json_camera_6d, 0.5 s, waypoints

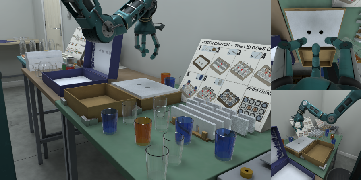R 39 -152 1106, 0 96 28, 3 28 -96, 43, tips 0 -37 153, 33 19 153, 12 -7 128. Base. Camera 363, 0 -96 -28
{"arm": {"position": [0.039, -0.152, 1.106], "rotation": [1.000, -0.004, 0.031, 0.031, 0.285, -0.958], "gripper": 0.043, "thumb": [0.000, -0.037, 0.153], "index": [0.033, 0.019, 0.153], "middle": [0.012, -0.007, 0.128]}, "base": [0.000, 0.000, 0.000]}

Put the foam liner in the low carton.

{"arm": {"position": [0.020, -0.020, 1.138], "rotation": [0.999, -0.011, 0.038, 0.039, 0.280, -0.959], "gripper": 0.043, "thumb": [0.000, -0.037, 0.152], "index": [0.032, 0.019, 0.153], "middle": [0.012, -0.007, 0.129]}, "base": [0.000, 0.000, 0.001]}
